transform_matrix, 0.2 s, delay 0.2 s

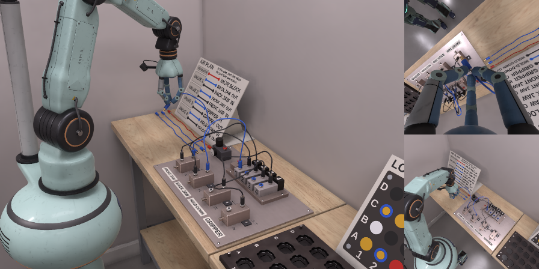R 407 124 250, -1 0 -100, 96 26 -1, 8, tips 0 -16 147, 9 5 147, -9 4 147. Camera -279 -1015 755, 53 73 -44, 81 -59 -2
matrix: -0.264 0.965 -0.006 0.407 0.965 0.264 0.000 0.124 0.002 -0.006 -1.000 0.250; gripper: 0.008; thumb: 0.000 -0.016 0.147; index: 0.009 0.005 0.147; middle: -0.009 0.004 0.147

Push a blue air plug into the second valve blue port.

matrix: -0.288 0.958 0.003 0.407 0.958 0.288 0.004 0.113 0.003 0.004 -1.000 0.257; gripper: 0.005; thumb: 0.000 -0.015 0.147; index: 0.007 0.004 0.147; middle: -0.007 0.004 0.146
